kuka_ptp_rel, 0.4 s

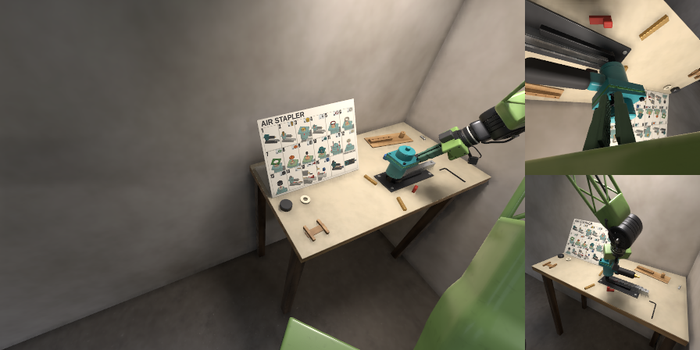R joints 14 38 103 43 57 -132, 828 -49 143, 2 58 -81, -100 4 0, 9. Torso joints 588. Base. Head 23 45. Camera 15 227 692, 65 28 -71, 40 -92 0

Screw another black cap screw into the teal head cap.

PTP_REL {A1 -0.01, A2 0.30, A3 0.20, A4 0.23, A5 -0.37, A6 -0.41}
GRIP(0.5)
